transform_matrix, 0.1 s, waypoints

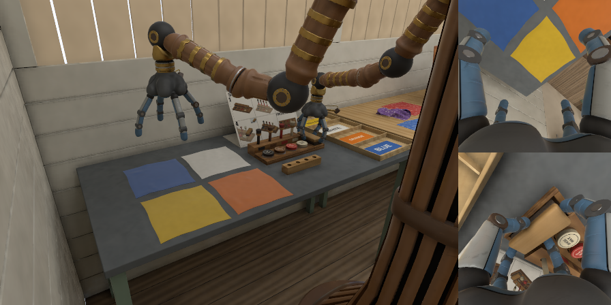R 680 -269 52, 0 9 -100, -2 100 9, 47, tips 0 -26 179, 73 1 179, -1 41 184, -75 1 179. L 558 526 298, 0 0 -100, 0 -100 0, 195, tips 0 110 179, 110 0 179, 0 -110 179, -110 0 179. Base. Camera -364 844 640, 78 -46 -42, -51 -86 -1
right matrix: -1.000 -0.015 0.000 0.680 -0.015 0.996 0.088 -0.269 -0.002 0.088 -0.996 0.052; gripper: 0.047; thumb: 0.000 -0.026 0.179; index: 0.073 0.001 0.179; middle: -0.001 0.041 0.184; ring: -0.075 0.001 0.179
left matrix: 1.000 0.000 -0.002 0.558 0.000 -1.000 -0.002 0.526 -0.002 0.002 -1.000 0.298; gripper: 0.195; thumb: 0.000 0.110 0.179; index: 0.110 0.000 0.179; middle: 0.000 -0.110 0.179; ring: -0.110 0.000 0.179
base: 0.000 0.000 0.000

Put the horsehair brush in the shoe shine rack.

right matrix: -1.000 -0.014 0.004 0.679 -0.013 0.997 0.076 -0.269 -0.005 0.076 -0.997 0.048; gripper: 0.033; thumb: 0.000 -0.018 0.176; index: 0.067 0.000 0.179; middle: -0.001 0.034 0.183; ring: -0.068 0.000 0.179
left matrix: 1.000 0.000 -0.001 0.558 0.000 -1.000 -0.001 0.527 -0.001 0.001 -1.000 0.298
